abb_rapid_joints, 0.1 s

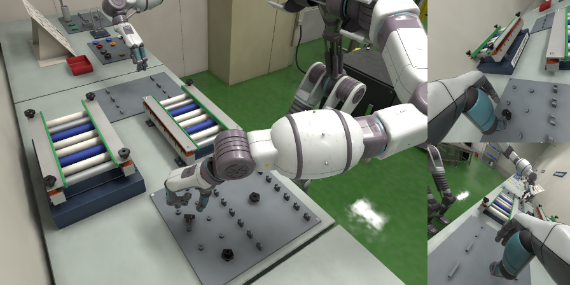R joints 99 68 -82 86 122 -76 -79, 671 -430 126, 0 0 -100, 0 100 0, 52, tips 21 22 153, 34 94 155, 9 94 154. L joints 95 55 -81 83 92 -48 -18, 828 317 70, 0 0 -100, -76 65 0, 23, tips 22 -28 153, 22 -88 155, 9 -54 93. Torso joints 484. Base. Camera 1034 774 723, -40 -64 -66, -85 53 0
T_ROB_R: MoveAbsJ [98.9,68.4,-81.9,86.1,121.5,-75.8,-78.8], vmax, fine, tool0;
T_ROB_R: g_MoveTo 51.7;
T_ROB_R: Set_thumb [21.3,21.8,152.9];
T_ROB_R: Set_index [33.8,93.9,154.9];
T_ROB_R: Set_middle [9.0,93.9,154.1];
T_ROB_L: MoveAbsJ [95.4,54.9,-81.4,82.9,91.7,-47.9,-17.7], vmax, fine, tool0;
T_ROB_L: g_MoveTo 23.1;
T_ROB_L: Set_thumb [21.5,-27.8,153.1];
T_ROB_L: Set_index [22.1,-88.2,154.7];
T_ROB_L: Set_middle [8.8,-54.5,93.0];
Set_torso [484.1];
Set_base [0.0,0.0,0.0];

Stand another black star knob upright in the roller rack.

T_ROB_R: Set_thumb [21.3,22.0,152.9];
T_ROB_R: Set_index [33.7,93.2,154.8];
T_ROB_R: Set_middle [8.9,93.2,154.0];
T_ROB_L: MoveAbsJ [94.1,54.4,-81.2,82.2,91.9,-47.0,-18.7], vmax, fine, tool0;
T_ROB_L: g_MoveTo 23.5;
T_ROB_L: Set_thumb [21.8,-28.1,153.1];
T_ROB_L: Set_index [21.9,-88.0,154.6];
T_ROB_L: Set_middle [8.7,-54.5,93.2];
Set_base [-0.2,-0.2,0.0];
